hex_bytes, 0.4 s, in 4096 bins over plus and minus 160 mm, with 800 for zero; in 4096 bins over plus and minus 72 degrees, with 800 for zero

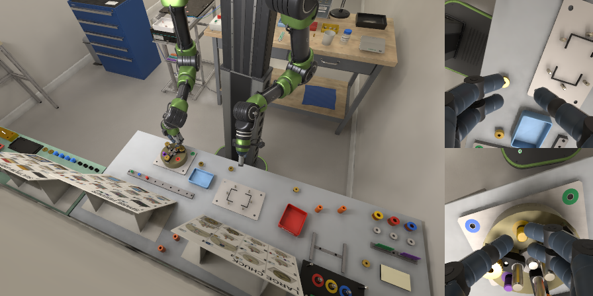R -282 869 663, 0 100 -1, 83 0 -56, 12, tips 0 -14 145, 12 14 147, -12 15 147. L 53 794 501, 1 100 1, -18 1 -98, 30, tips 0 24 145, 12 -23 146, -12 -22 147. Base. Camera 1808, -4 81 58, 100 4 0

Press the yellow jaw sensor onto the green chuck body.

7FF81D7ED800800800F588008348008007C27F98007A97F1800800800800800800C2F800800800800800800800800800800800800
